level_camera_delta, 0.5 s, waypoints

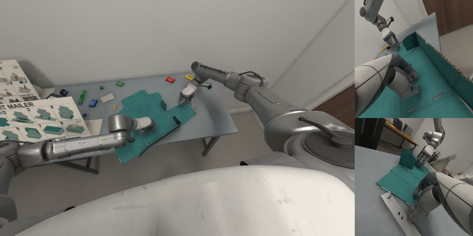R 56 674 542, -16 98 -12, -78 -20 -60, 16, tips 16 27 122, 18 72 124, 7 47 81, -11 43 71. L -167 665 320, 0 100 0, -77 0 -64, 17, tips 16 -33 134, 25 -67 135, 6 -67 135, -12 -67 131. Base. Head -13 58. Camera 683, 0 85 53, 100 0 0

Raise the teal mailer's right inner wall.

R494496496489500513489t501505499i500500500m499500499r500500500 L498516500500501500496t501495500i501499500m500500501r500501500 B500500500
